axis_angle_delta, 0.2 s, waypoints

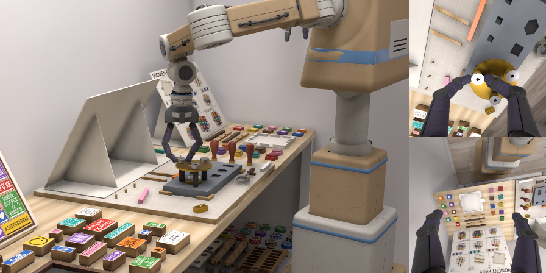R 287 -195 401, 0 0 -100, 0 100 0, 126, tips 0 -74 146, 0 74 147. L 325 427 105, 0 0 -100, -78 -62 0, 21, tips 0 19 146, 0 -18 147. Base. Camera -598 1701 540, 54 -81 -23, -83 -56 1

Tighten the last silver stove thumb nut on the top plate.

right position: 0.0 0.0 0.0; rotation: 0.72 -0.69 0.01 0.1
left position: 0.0 0.0 0.0; rotation: -0.38 0.42 -0.83 0.6; gripper: 0.3; thumb: 0.0 -1.2 -0.5; index: 0.0 1.8 -0.8
base: 0.0 0.0 0.0
